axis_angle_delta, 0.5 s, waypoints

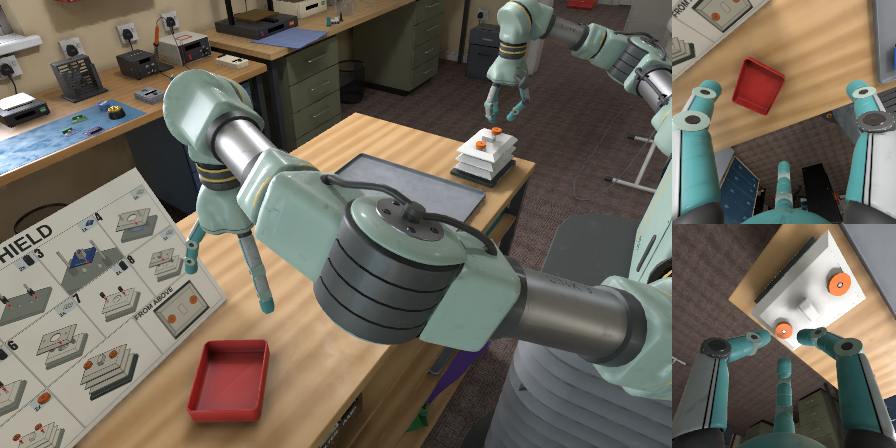R 445 -483 145, 0 0 -100, 99 16 0, 36, tips 0 -26 147, 23 13 146, -22 13 147. L 579 328 220, 0 0 -100, 0 -100 0, 142, tips 0 82 147, 71 -41 147, -71 -41 147. Base. Camera 207 631 655, 45 -64 -62, -84 -54 -5

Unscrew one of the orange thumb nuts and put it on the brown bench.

right position: -0.1 0.1 -2.3; rotation: 0.00 0.00 -1.00 25.8; gripper: 3.6; thumb: 0.0 0.0 0.0; index: 0.0 0.0 0.0; middle: 0.0 0.0 0.0
left position: 0.0 0.0 0.0
base: 0.0 0.0 0.0
